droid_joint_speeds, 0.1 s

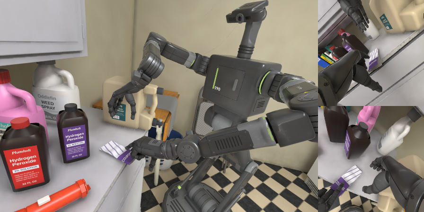R joints 108 14 -111 83 77 -85 115, 564 -74 1057, 1 11 -99, 70 -71 -7, 70, tips 15 4 125, 21 89 125, 4 90 125, -12 90 122, -28 92 108. L joints 96 35 -128 91 -100 -8 -167, 542 52 934, 24 -36 -90, -50 75 -43, 72, tips 16 12 123, 15 -106 124, 6 -44 74, -10 -40 66, -21 -39 60. Torso joints 346. Camera 765 478 1349, -51 -77 -38, -85 51 11

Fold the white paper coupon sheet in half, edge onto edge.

[0.00, 0.00, 0.00, 0.00, 0.00, 0.00, 0.00, 0.27, 0.000, 0.000, 0.000, 0.000, 0.000, 0.000, 0.000, 0.000, 0.000, 0.000, 0.000, 0.000, 0.000, 0.000, 0.000, 0.10, -0.17, -0.27, -0.16, -0.26, -0.42, 0.39, 0.32, 0.002, -0.050, 0.018, 0.001, 0.109, 0.020, 0.000, 0.000, 0.000, 0.000, 0.000, 0.000, 0.000, 0.000, 0.000, 0.000]
